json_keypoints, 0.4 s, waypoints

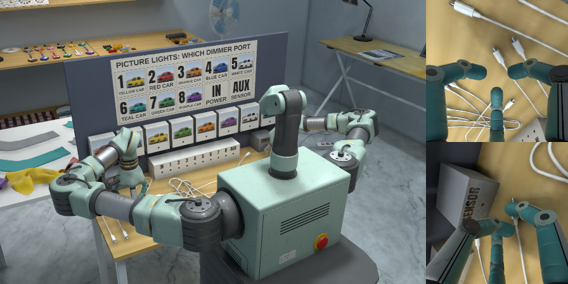R 632 -470 44, 64 -18 -75, -72 20 -66, 23, tips 0 17 126, 18 10 147, -18 11 146. L 515 213 67, 0 0 -100, 66 75 0, 31, tips 0 24 133, 20 -12 133, -20 -12 133. Base. Camera -626 583 924, 76 -45 -47, -51 -86 0
{"right": {"points": [555.8, -448.5, 133.4, 648.0, -474.6, 57.9, 616.8, -465.9, 29.2], "thumb": [0.0, 16.9, 126.1], "index": [18.2, 10.1, 146.8], "middle": [-18.4, 10.6, 146.4]}, "left": {"points": [514.9, 212.8, 187.2, 532.3, 232.1, 67.3, 498.4, 194.0, 67.1], "thumb": [0.0, 23.9, 133.2], "index": [20.0, -11.9, 132.8], "middle": [-20.0, -11.9, 132.7]}, "base": [0.0, 0.0, 0.000]}

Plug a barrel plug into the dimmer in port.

{"right": {"points": [566.5, -411.9, 118.5, 638.8, -485.4, 53.3, 618.0, -464.1, 21.1], "thumb": [0.0, 18.2, 120.6], "index": [17.5, 9.9, 146.8], "middle": [-18.3, 10.0, 147.2]}, "left": {"points": [515.1, 212.7, 187.1, 532.5, 232.1, 67.3, 498.5, 193.8, 67.0], "thumb": [0.0, 24.1, 133.2], "index": [20.2, -12.1, 132.9], "middle": [-20.4, -11.9, 133.3]}}
